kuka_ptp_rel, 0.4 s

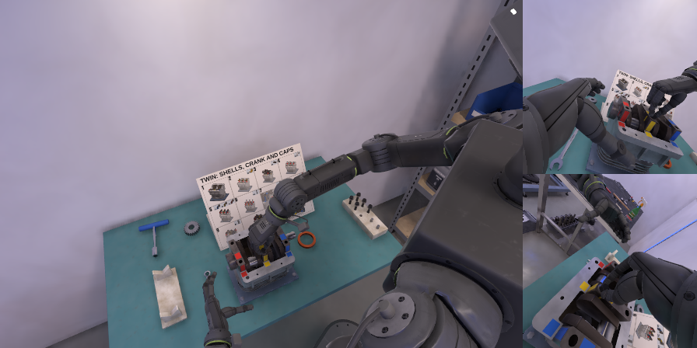R joints 46 22 -78 94 50 -50 -1, 433 65 225, 0 0 -100, 34 94 0, 2, tips 9 29 105, 15 49 106, 5 38 58, -8 34 52, -18 34 47. L joints 37 63 -97 89 56 42 66, 417 206 226, 13 -92 -36, -98 -7 -20, 81, tips 12 25 95, 18 -104 95, 3 -104 96, -10 -104 93, -24 -101 75. Torso joints 937. Base. Camera 138 363 976, 48 -50 -72, -75 -66 -4

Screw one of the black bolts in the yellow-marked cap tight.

R: PTP_REL {A1 -0.03, A2 0.01, A3 -0.01, A4 0.05, A5 -0.06, A6 0.00, A7 0.05}
R: GRIP(4.0)
R: SET_thumb({thumb_x -0.8, thumb_y -12.7, thumb_z 2.9})
R: SET_index({index_x -2.9, index_y 13.0, index_z 3.5})
